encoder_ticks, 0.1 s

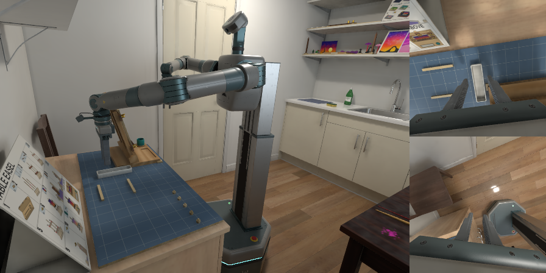R joints 116 76 -121 138 90 -82 -15, 394 -379 1016, 0 0 -100, -97 26 0, 30. L joints 83 23 -98 62 89 -77 -127, 751 199 888, 0 1 -100, 24 -97 -1, 58. Torso joints 766. Base. Camera 627 1224 1324, -30 -90 -31, -95 30 5
3370,2915,674,3616,3070,1114,1876,30,2988,2314,934,2752,3059,1167,604,58,766,0,0,2048

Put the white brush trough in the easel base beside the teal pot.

3370,2916,674,3616,3070,1114,1876,30,2985,2315,934,2752,3056,1171,603,58,766,0,0,2048
